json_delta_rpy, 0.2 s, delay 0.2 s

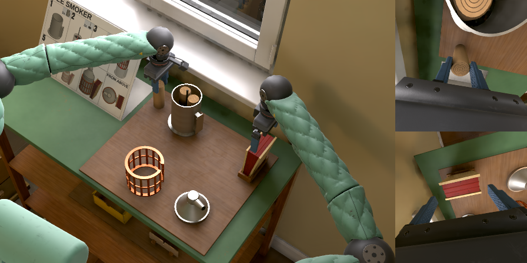R 776 -344 984, 0 0 -100, -96 27 0, 109. L 907 49 903, 0 0 -100, -97 26 0, 38. Camera -221 -411 2320, 57 16 -81, 33 -94 5

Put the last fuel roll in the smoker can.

{"right": {"position": {"x": 0.3, "y": 0.0, "z": -0.3}}, "left": {"position": {"x": 0.0, "y": -2.3, "z": 18.0}, "grip": 0.30}}
